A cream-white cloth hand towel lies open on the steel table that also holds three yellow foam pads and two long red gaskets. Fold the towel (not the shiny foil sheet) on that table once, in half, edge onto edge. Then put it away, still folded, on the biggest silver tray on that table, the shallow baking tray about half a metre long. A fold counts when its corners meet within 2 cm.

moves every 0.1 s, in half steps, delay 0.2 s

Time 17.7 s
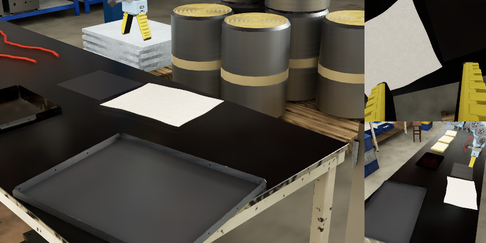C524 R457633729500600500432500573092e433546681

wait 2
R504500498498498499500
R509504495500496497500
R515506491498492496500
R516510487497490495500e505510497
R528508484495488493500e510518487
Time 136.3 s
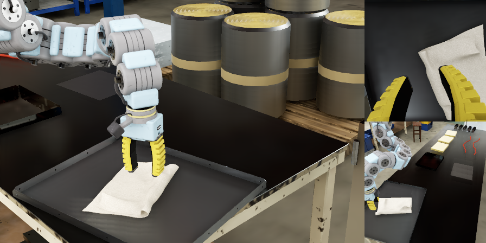C524 R476653527500600500407500537045e454594579

R502456501e500456500
R500464500e497458500
R498478499e497468500
R500492500e499484502
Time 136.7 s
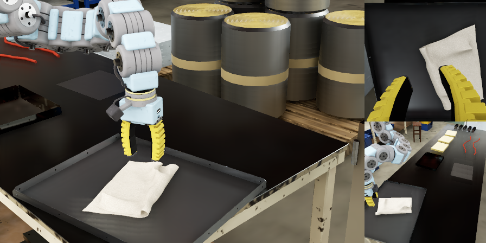C524 R476643527500600500407500537045e454584579

hold
hold
hold
hold
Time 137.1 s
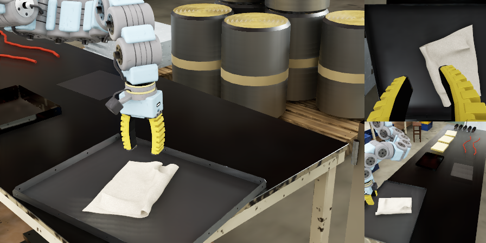C524 R476641527500600500407500537045e453580579

R484504498500516500500
R470510496500532500500
R464514497500536500500
R466514498500536500500
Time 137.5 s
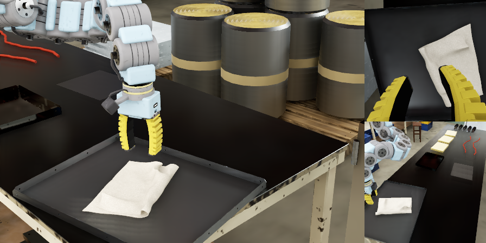C524 R474641527500600500410500545045e453580579

R467516500500538500500e480518502
R467518500500538500500e478522503
R469520501500536500500
R470522502502536501500
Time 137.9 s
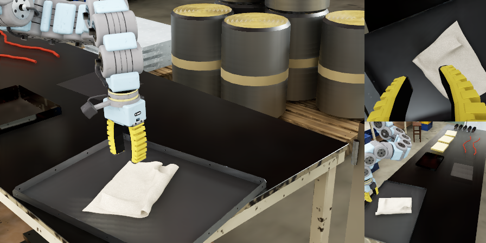C524 R466645526501600500427501568045e449583580

R472522503499536502500e478520505
R472520503499536502500e475522509
R472522506500536500500e480510509
R475524506500536500500e480512509
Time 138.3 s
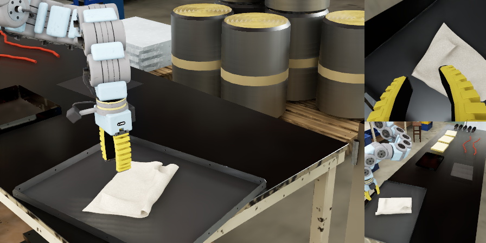C524 R460650527500600500449500586045e444586581

R474526507500536500500e475518509
R474526507500536500500e477514510
R477526510500536500500e476516511
R477526513500536500500e473516515
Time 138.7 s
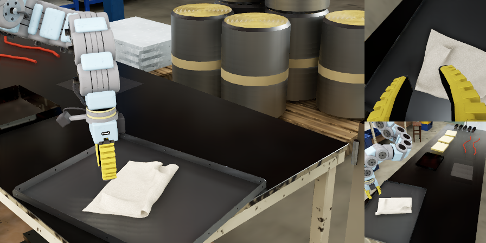C524 R454655528501600500474500597045e439589583

R476528514499536502500e478512515
R479530514500536500500e476514514
R482532514500536500500e474518513
R479536514500536500500e472522513
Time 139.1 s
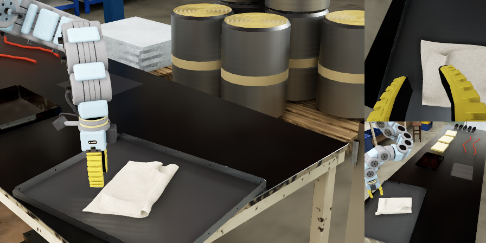C524 R449662531500600500502500600045e434593586

R481538518500536500500e473520515
R481536518500534500500e473520515
R491520511498520499500e481512511
R496506502e492506504
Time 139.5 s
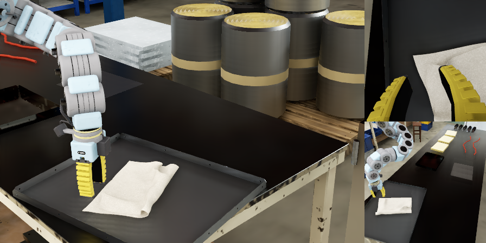C524 R444670534500600500530500595045e428597588

R500500500500500500500
hold
R500502497500500500521
R496510482
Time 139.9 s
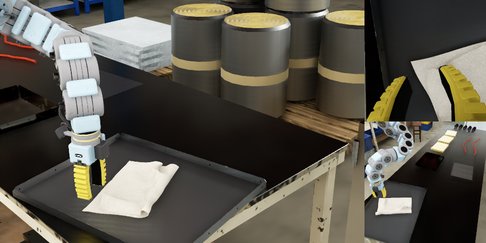C524 R443672535500600500536500593045e426599589

R494516469
R496512476
hold
hold
